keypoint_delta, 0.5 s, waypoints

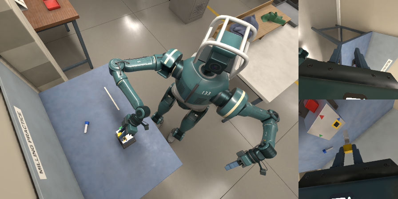R -79 892 206, -56 74 -38, 18 -34 -92, 23. L 521 883 37, -64 69 -33, -65 -72 -22, 38. Base. Camera 1092, 8 90 44, 100 -9 0

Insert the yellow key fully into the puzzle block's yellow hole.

R527500504492481473498509519 L501500499498500503498500502 B500500500
